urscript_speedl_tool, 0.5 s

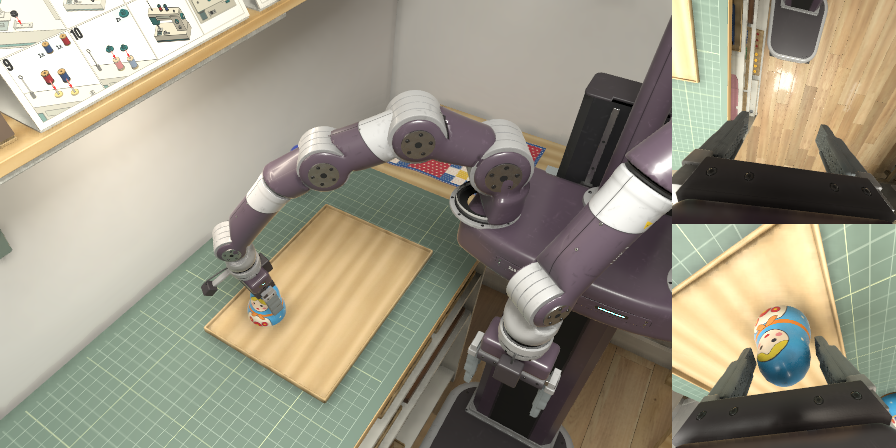R -159 1009 811, 20 96 17, -66 0 75, 83. L 255 773 445, 0 100 0, 84 0 -55, 94. Base. Camera 1071, 0 69 72, 100 0 0

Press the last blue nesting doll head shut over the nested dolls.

speedl(in_tool([0.001, 0.000, 0.002, 0.00, 0.00, 0.00]), a=5) # right
rq_move(176) # right
speedl(in_tool([0.000, 0.000, 0.000, 0.00, 0.00, 0.00]), a=5) # left
rq_move(0) # left
set_base([0.000, 0.000, 0.000])
